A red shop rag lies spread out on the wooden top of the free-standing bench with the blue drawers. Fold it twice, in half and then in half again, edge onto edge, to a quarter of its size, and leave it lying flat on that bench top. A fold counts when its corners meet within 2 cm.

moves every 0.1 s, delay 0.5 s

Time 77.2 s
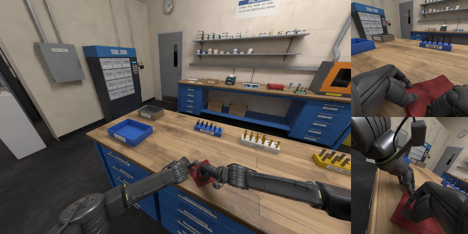C527 R529635345461592506465479591007t513526605i513554606m505537562r492534555l482533550e615579282 L521635362559578522534500406011t512477604i512445605m506463562r492466555l483467550e441596288

R525474511495501496500 L488474486t502499500
R529472513495501495500i500501500 L487474484i500501500
R533471515494501495500 L486473482
R537471517494500496500 L485474482
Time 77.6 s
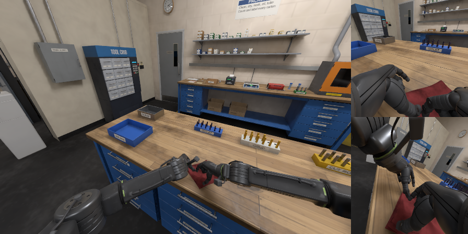C527 R530629346462592505465480591041t513501604i513573606m505537562r492534555l482533550e616575281 L520628361559578522534500406043t511499604i513423605m506463562r492466555l483467550e438592289

R541472520493500497500i500499500 L485475481
R544473521493500497500 L485477480e480490498
R546474522493500497500 L485478479e481490498
R545475521494499498500 L486479479e481490497
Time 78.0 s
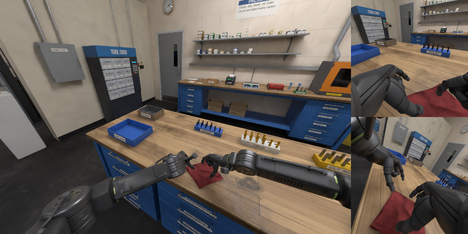C527 R539621350466594501465487593042t513502604i513577605m505537562r492534555l482533550e618569279 L516620357559578522535500406042t513498604i513424605m506463562r492466555l483467550e431590289

R533481515 L489484484
R519488508498500499500
R507495502
hold
